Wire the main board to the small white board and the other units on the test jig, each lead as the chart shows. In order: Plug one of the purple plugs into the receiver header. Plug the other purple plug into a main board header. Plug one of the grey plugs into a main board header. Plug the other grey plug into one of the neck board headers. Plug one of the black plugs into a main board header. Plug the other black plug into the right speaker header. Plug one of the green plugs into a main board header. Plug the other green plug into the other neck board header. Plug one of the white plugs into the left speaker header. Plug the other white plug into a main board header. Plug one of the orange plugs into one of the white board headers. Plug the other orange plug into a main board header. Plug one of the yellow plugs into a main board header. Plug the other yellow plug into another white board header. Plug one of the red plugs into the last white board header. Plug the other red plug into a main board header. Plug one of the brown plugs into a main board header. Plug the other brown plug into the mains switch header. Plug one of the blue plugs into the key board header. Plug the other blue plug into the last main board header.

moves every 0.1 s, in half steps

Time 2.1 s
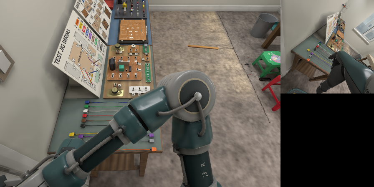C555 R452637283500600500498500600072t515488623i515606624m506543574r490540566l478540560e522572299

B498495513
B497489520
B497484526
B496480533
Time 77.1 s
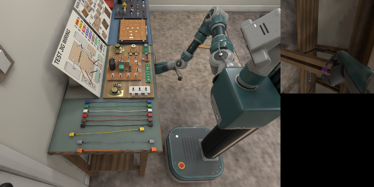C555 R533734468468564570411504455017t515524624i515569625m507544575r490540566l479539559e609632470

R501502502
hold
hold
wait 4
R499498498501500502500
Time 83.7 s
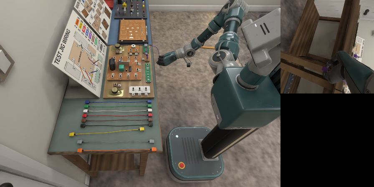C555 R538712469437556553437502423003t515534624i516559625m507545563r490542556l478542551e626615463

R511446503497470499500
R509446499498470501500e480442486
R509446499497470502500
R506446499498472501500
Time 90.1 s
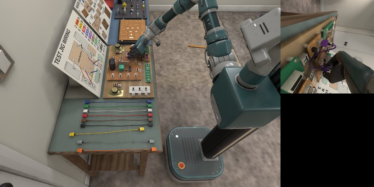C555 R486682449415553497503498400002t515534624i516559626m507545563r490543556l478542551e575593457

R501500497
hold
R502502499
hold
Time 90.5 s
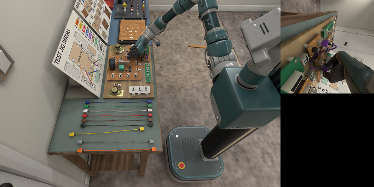C555 R486682449415553497503498400002t515534624i516559626m507545563r490543556l478542551e575593457

R502502499
hold
R502502499
R502504499
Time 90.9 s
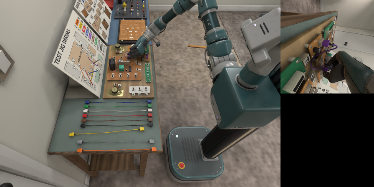C555 R486682449415553497503498400002t514535624i516559626m507545563r490543556l478542551e575593457

hold
R503504498
hold
R502506499
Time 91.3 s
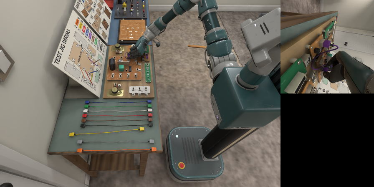C555 R486683449415553497503498400002t513535624i516559626m507545563r490543556l478542551e575594457

hold
R502498499
hold
hold
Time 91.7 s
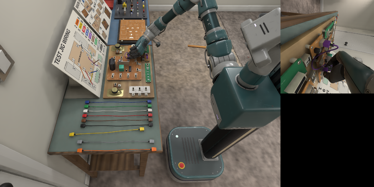C555 R486683449415553497503498400002t513535624i516559626m507545563r490543556l478542551e575594457

hold
hold
hold
R502496499
hold
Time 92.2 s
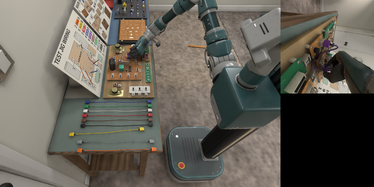C555 R486683449415553497503498400002t513535624i516559626m507545563r490543556l478542551e575594457

R501494497
R501492497
R501492497
R501492497t504529488i506471487
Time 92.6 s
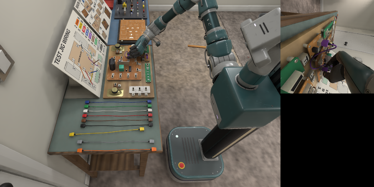C555 R486682449415553497503498400002t514534624i516559626m507545563r490543556l478542551e575593457

hold
hold
hold
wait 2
R503500498497500502500
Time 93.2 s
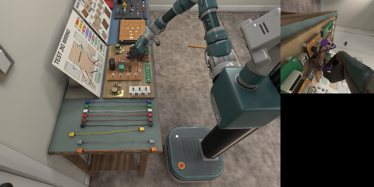C555 R486681449415553497503498400002t513534624i516559626m507545563r490543556l478542551e575593456

R504500500495500503500
R503498501494502501500
R502498499494502501500
R503500498495500503500
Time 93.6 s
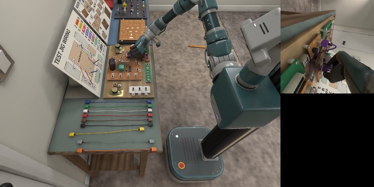C555 R486682449415552495502493400002t513534624i516559626m507545563r490543556l478542551e575594458

R504500500495500503500
R504498500494500501500
R503498498494500501500
R503500498497500502500
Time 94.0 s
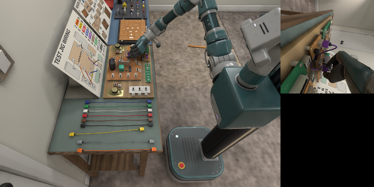C555 R486682449414550493502489401002t513534624i516559626m507545563r490543556l478542551e576596459

Ri506470486
hold
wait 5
R501500497
hold
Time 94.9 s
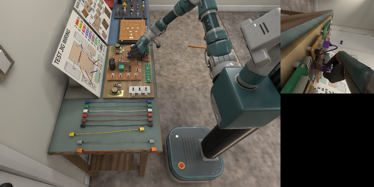C555 R486682449414550492502488401002t513534624i516558626m507545563r490543556l478542551e576597459

R501500497
R502500496
R502502496
hold
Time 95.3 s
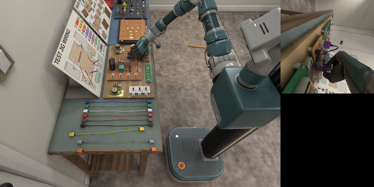C555 R486682449414550492502488401002t512534624i516558626m507545563r490543556l478542551e576597460

R502502499
R502502499
R502502499
R502502499
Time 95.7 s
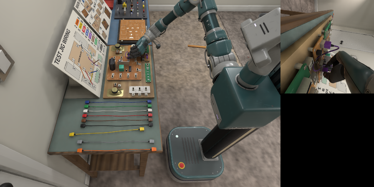C555 R486683449414550492502488401002t512534624i516558626m507545563r490543556l478542551e576598460

R502502499
R502504499
hold
R502498499
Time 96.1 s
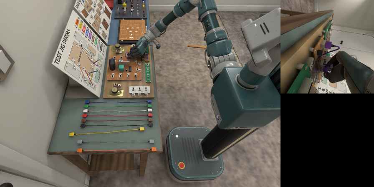C555 R486683449413549492502488401002t511535624i516558626m507545563r490543556l478542551e576598460

hold
hold
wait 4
R502500499
R502502499
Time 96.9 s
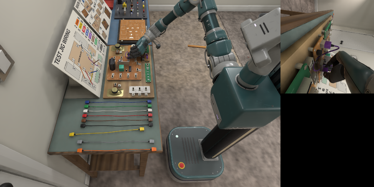C555 R486683449414550492502488401002t512535624i516558626m507545563r490543556l478542551e576598460

hold
R502502499
R502504499
R502506499
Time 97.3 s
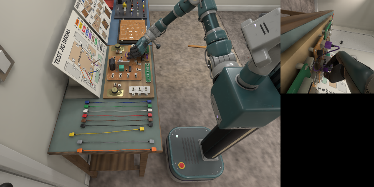C555 R486683449413550492502488401002t511535624i516559626m507545563r490543556l478542551e576598460

hold
R501506502
hold
R502506499
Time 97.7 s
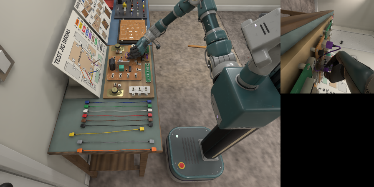C555 R486683449413549492502488401002t510535624i516559626m507545563r490543556l478542551e576599460

R502506499
R502508499
hold
R501508502
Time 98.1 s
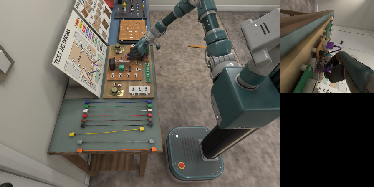C555 R486684449413549492502488401001t508536624i516559626m507545563r490543556l478542551e576599460

hold
R501508502
R501510502
hold
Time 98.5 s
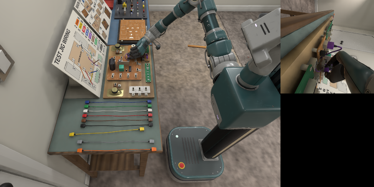C555 R486684449413549492502488401001t508536623i516559626m507545563r490543556l478542551e576599461

R501510502
hold
R501510502
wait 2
R501506502t512527489i506469485
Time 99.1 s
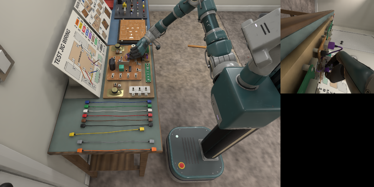C555 R486684449413549492502488401000t507537623i516559626m507545563r490543556l478542551e576600461

R501502502
R501500502
R503498501
R502494499
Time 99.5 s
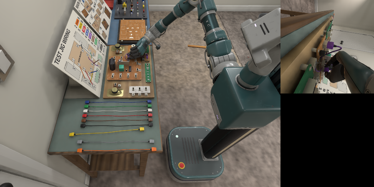C555 R486684449413550492502488401000t508537623i516559626m507545563r490543556l478542551e576599460

R500492500
R500490500
R502488499
R502488499
